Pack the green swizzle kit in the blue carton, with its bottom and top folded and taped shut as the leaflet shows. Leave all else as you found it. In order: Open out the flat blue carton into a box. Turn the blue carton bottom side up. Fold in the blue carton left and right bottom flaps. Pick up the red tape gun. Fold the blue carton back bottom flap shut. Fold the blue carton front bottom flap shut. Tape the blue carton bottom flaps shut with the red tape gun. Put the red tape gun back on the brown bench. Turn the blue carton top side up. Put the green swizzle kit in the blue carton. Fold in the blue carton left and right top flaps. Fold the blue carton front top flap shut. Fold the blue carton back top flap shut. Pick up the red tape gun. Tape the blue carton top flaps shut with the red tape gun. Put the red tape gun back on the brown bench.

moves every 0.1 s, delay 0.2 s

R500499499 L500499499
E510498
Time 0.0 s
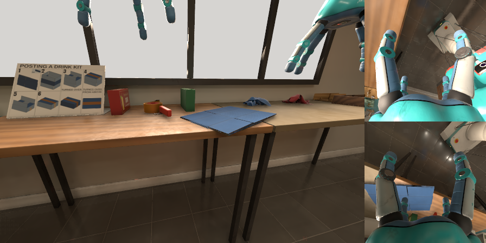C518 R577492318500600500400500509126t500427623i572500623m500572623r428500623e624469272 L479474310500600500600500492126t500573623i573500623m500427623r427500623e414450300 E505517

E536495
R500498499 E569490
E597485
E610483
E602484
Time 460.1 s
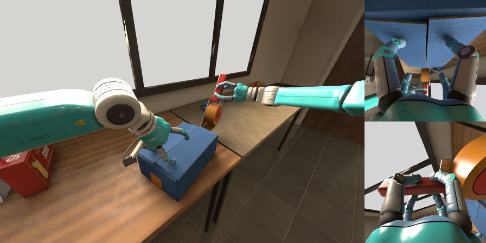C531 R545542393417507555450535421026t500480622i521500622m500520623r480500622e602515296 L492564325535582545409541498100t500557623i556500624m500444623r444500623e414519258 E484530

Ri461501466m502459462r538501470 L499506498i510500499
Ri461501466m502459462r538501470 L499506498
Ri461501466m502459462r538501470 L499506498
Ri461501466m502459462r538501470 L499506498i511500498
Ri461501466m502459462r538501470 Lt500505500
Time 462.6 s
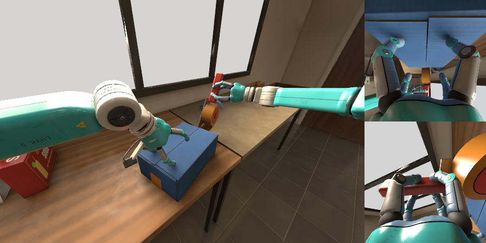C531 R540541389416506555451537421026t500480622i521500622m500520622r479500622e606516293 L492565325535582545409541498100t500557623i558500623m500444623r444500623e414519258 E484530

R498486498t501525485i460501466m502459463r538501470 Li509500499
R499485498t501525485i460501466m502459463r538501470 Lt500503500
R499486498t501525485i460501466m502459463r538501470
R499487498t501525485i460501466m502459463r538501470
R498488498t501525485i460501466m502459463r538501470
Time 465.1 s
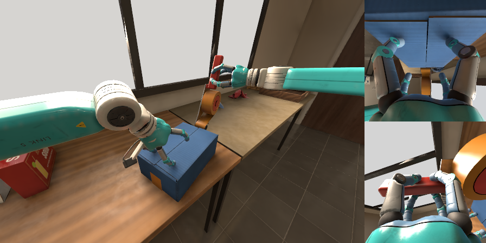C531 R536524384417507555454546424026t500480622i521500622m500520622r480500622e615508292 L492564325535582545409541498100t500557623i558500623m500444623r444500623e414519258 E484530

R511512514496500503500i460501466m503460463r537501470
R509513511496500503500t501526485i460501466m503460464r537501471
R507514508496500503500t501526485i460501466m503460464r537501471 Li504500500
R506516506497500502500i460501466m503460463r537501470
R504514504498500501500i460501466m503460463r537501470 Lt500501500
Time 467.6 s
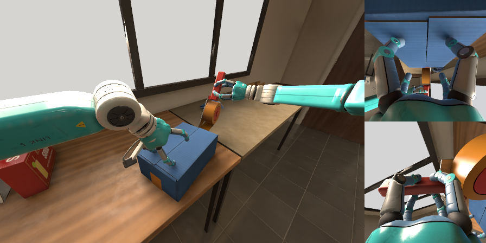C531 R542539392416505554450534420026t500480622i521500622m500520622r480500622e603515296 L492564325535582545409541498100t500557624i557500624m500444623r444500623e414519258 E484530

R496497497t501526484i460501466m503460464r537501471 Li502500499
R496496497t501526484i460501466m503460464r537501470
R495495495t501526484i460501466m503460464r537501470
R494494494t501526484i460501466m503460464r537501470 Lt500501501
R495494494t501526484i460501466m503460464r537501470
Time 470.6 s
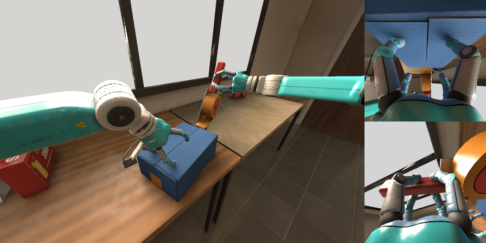C531 R539529389417505555449535421025t500481622i521500622m500519622r479500622e610512293 L492565324536582545409541498100t500557622i557500623m500444623r444500623e414519258 E484530

R493487490502500499500t501525485i460501466m503461466r537501471
R492489488503500498500i460501466m503461466r537501471
R491489487505500496500t501526484i460501466m503461466r537501471
R489488486506500495500t501526484i460501466m503461466r537501471
R489490486506500495500t501526484i460501466m503461466r537501471
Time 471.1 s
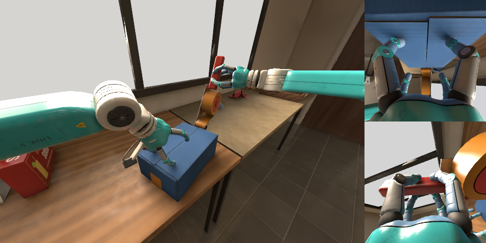C531 R536523384417505556452544424025t500481622i521500622m500519622r480500622e614510292 L492565325535582545409541498100t500557623i557500623m500444623r444500623e414519258 E484530

R490491487506500496500t501526484i460501466m503461466r537501471
R490493487506500496500t501526484i460501466m503461466r537501471
R489494485507500495500t501526484i460501466m503461466r537501471
R488495481507500495500t501526484i460501466m503461466r537501471
R486496479506500495500t501526484i460501466m503461466r537501471
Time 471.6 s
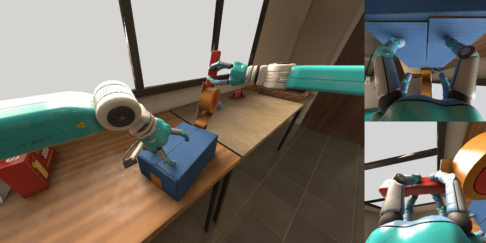C531 R532520378418506557456556430025t500481622i521500622m500519622r480500622e618508290 L492565325535582545409541498100t500557623i557500623m500444623r444500623e414519258 E484530

R483496477506500495500t501526484m503461466
R480497475506500495500t501526484m503461466
R479497473505500495500t501526484m503461466
R478497471504500496500t501526484m503461466r538501470
R478500471504500496500t501526484m503461467
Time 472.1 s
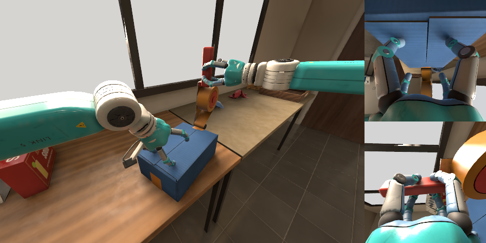C531 R523517367419506559464574443025t500481622i521500622m500519622r479500622e621506289 L492565325535582545409541498100t500557623i557500623m500444623r444500623e414519258 E484530

R484500478505500496500t501526484m503461467r537501471
R492500488t501526484m503461467
R498500497t501526484m503461467
Rt501526484m503461467
Rt501526484m503461467
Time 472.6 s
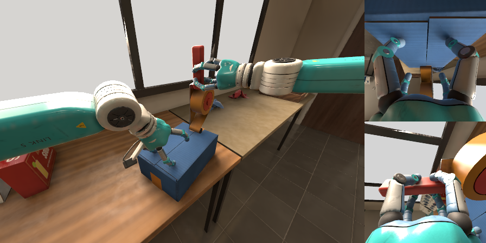C531 R515517356420507559469580449025t500481622i521500622m500519622r480500622e621503291 L492565325535582545409541498100t500557623i557500623m500444623r444500623e414519258 E484530

R498500497500500500500t501526484m504461467
R495501491t501526484m504461467
R491501486501500500500t501526484m504461467e497508497
R489501485t501526484m504461467 Lt500502500
R488501485500500500500t501526484m504461467
R488501486500500499500t501526484m504461467 Lt500502499
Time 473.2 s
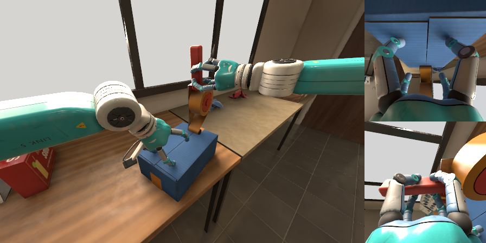C531 R513517353420506559469581450025t500481622i521500622m500519622r480500622e621504290 L492565325535582545409541498100t500557623i557500623m500444623r444500623e414519258 E484530

R489501486t501526484m504461467
R489501486500500500500t501526484m504461467
R488501486501500500500t501526484m504461467 L498500499501501500500
R487501486t501526484m504461467 L496493498502503501500i503500500
R490501489t501526484m504461468 L494489499503506501500t500501500
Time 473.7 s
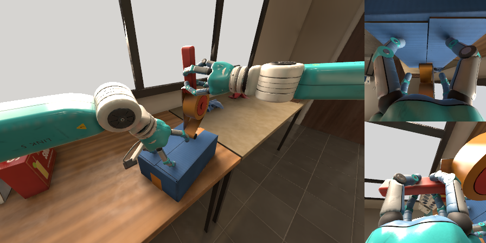C531 R507517345420506560470582451025t500481622i521500622m500519622r480500622e618505292 L492565325536582545409541498100t500557623i556500623m500444623r444500623e414519258 E484530

R495501494t501526484m504461468 L495489501504510501500t500499501i501500500
Rt501526484m504461468 L496493502504510502500i499500500
R500501499t501526484m504461468 L499496501503506501500
Rt501526484m504461468 L500498500501502500500i498500500
Rt501526484m504461468
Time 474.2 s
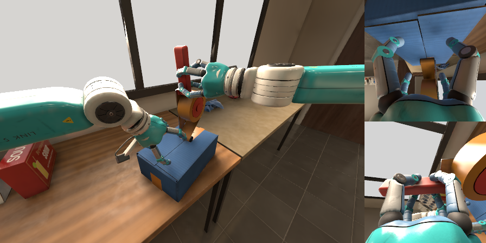C531 R503517341420506560470582452025t500481622i521500622m500519622r480500622e616507293 L490562325539580545408539511100t500558623i559500623m500444623r444500623e410517258 E484530

Rt501526484m504461468 Li499500500
Rt501526484m504461468 L499498500501503500500t500493500i493500500m500507500r507500500
Rt501526484m504461468 L497498502503509501500t500488500i488500500m500511500r512500500
Rt501526484m504461468 L495498504505513502500i488500500m500511500r512500500
Rt501526484m504461468 L494498504506516503500t500493500i488500500m500512500r512500500
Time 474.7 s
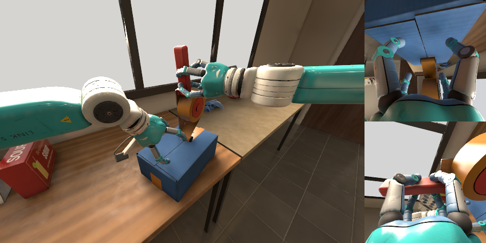C531 R503517341420506560470582452025t500481622i521500622m500519622r480500622e616507293 L490562325541580544409538515097t500556623i556500623m500445623r445500623e409516258 E484530

Rt501526484m504461468 L494499504507516503500t500496500i488500500m500512500r512500500e491487504
Rt501526484m504461468 L495499505507516502500t500496500i488500500m500512500r512500500
Rt501526484m504461468 L494499505506517502500t500494500i488500500m500512500r512500500
Rt501526484m504461468 L495499504506517503500t500488500i488500500m500512500r512500500
Rt501526484m504461468 L495499504506516503500t500488500i488500500m500513500r513500500
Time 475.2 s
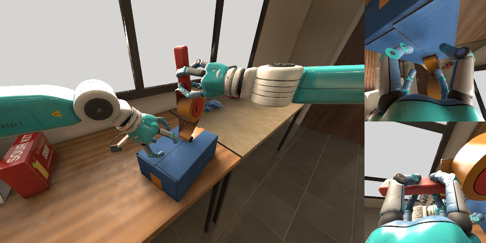C531 R503517341420506560470582452025t500481622i521500622m500519622r480500622e616507293 L487562327549577541415531543067t500543623i537500623m500463623r463500623e405511260 E484530

Rt501526484m504461468 L495499504506516502500t500487500i488500500m500513500r513500500
Rt501526484m504461468 L494499505506516502500t500487500i487500500m500513500r513500500
Rt501526484m504461468 L494500505507517503500t500487500i487500500m500513500r513500500
Rt501526484m504461468 L495500505507517503500t500487499m500507499r507500499
Rt501526484m504461468 L496499504506517502500t500488499i493500499m500507499r506500499
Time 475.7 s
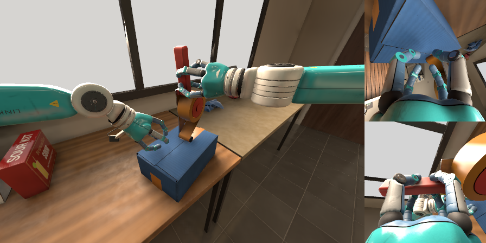C531 R503517341420506560470582452025t500481622i521500622m500519622r480500622e616507293 L484562329557575533432521570032t500526624i520500624m500480624r481500624e404507261 E484530

Rt501526484m504461468 L495498504506517502500t500493496i489500494m500512494r512500494
Rt501526483m504461468 L495499505507516503500t500498500i498500500m500503500r502500500
Rt501526483m504461468 L495500505507516503500t500496499i493500497m500506497r506500497
Rt501526483m504461468 L496499505506517503500t500487494i481500488m500519488r518500488
Rt501526483m504461468 L495499504506516503500t500499500i501500500m500501500r499500500
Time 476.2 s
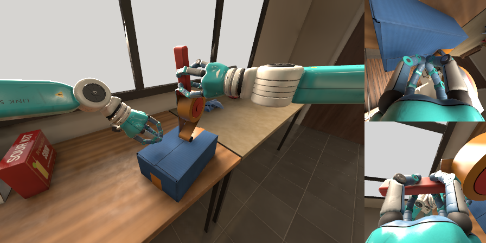C531 R503517341420506560470582452025t500481622i521500622m500519622r480500622e616507293 L481563332562575523456509589005t500511621i508500621m500492622r493500622e407507263 E484530

Rt501526483m504461468 L496499504506516502500t500494497i489500494m500512493r511500494
Rt501526483m504461468 L495501506506515502500t500501502i503500502m500498501r497500502
Rt501526483m504461468 L497502507506514502500t500497498i494500497m500507496r505500497
Rt501526483m504461468 L499505507505512502500t500501501i503500501m500498501r497500501
Rt501526483m504461468 L502509508503509502500r498500501
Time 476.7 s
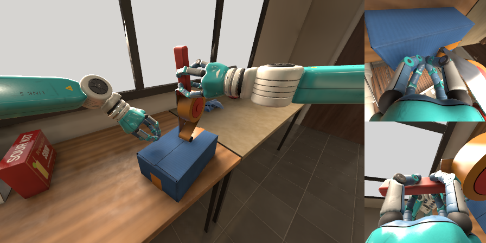C531 R503517341420506560470582452025t500481622i521500622m500519622r480500622e616507293 L479564335564576513484497599003t500509622i507500622m500492622r493500622e412507265 E484530

Rt501526483m504461468 L503511507502505501500
Rt501526483m504461468r537500470 L503508503
Rt501526483m504461468 L501506500
Rt501526483m504461468 L500505499
Rt501526483m504461468 L500504499
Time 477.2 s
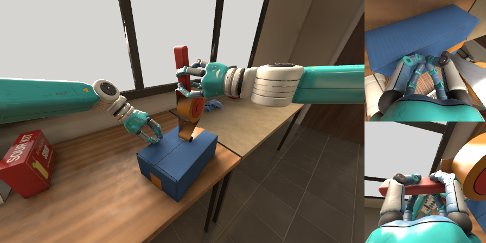C531 R503517341420506560470582452025t500481622i521500622m500519622r480500622e616507293 L479568338564576508498492600006t500510623i509500623m500490623r491500623e423507268 E484530

Rt501526483m504461468
Rt501526483m504461468 Li501500501
Rt501526483m504461468
Rt501526483m504461468 Li502500502
R497501495500500499500t501526483m504461468 Li503500502
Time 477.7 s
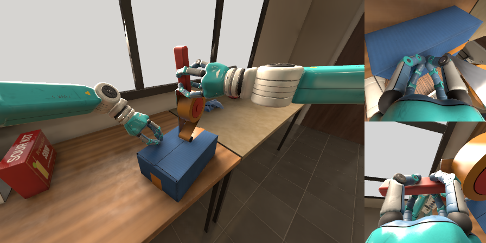C531 R503517341420506560470582452025t500481622i521500622m500519622r480500622e616507293 L479570338564576508498491600006t500510623i508500622m500490623r491500623e424508268 E484530

R490501486502500498500t501526484m504461469
R483502477503500498500t501526484m504461469 L501500499500500500500
R479503473504500497500t501526483m504461468 Li504500501
R477504471504500496500t501526483m504461469
R475505470505500495500t501526483m504461469 Li505500502
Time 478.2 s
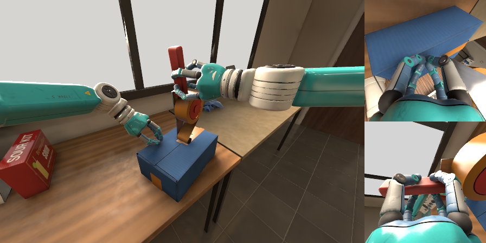C531 R499517336420506560472585455025t500481622i521500622m500519622r480500622e613508294 L479570338564577508498491600006t500510623i508500623m500490623r491500623e424508268 E484530

R474506468506500495500t501526483m504461469
R474507467506499495500t501526483m504461469
R475507467506499495500t501526483m504461469e469516504 Li505500502
R474508465506500494500t501526483m504461469
R473510465506500494500t501526483m504462469
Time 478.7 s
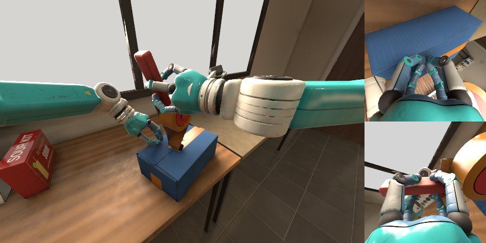C531 R488519321421505561480591465025t500481622i521500622m500519622r479500622e600515297 L479570338564577508498491600006t500510623i508500623m500490623r491500623e424508268 E484530

R473511466507500494500t501526483m504462469 Li506500502
R475513467507500494500t501526483m504462469
R475514468506500494500t501526484m504462470
R476514470505500494500t501526484m504462470 Li506500503
R478513472505500495500t501526484m504462470
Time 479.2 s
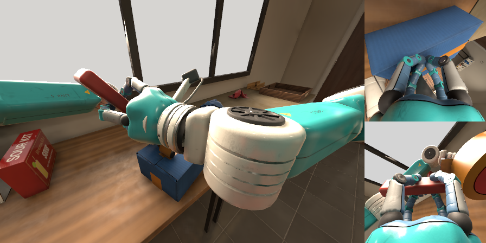C531 R474523304422505562492598481025t500481622i521500622m500519622r479500622e581523297 L479570338564577508498491600006t500510623i508500623m500490623r491500623e423508268 E484530

R481511476503499497500t501526484m504462470
R484508481501499498500t501526484m504462470 Li507500503
R489505487500500499500t501526484m504462470
R494503493t501526483i460500465m504462469
Rt501526483m504462469
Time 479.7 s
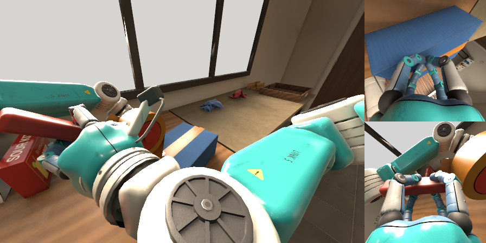C531 R463529290422506562504600496024t500481622i521500622m500519622r479500622e566529292 L480570338564577508498491600006t500510623i508500623m500490623r491500623e423508268 E484530

R500500500t501526484m504462470
Rt501526484m504462470
R498501497497500501500t501526484m504462470
R495503491500499499500t501526483m504462470 Li508500503
R492505487502498498500t501526483m504462470
R490506485503498498500t501526483m504462470
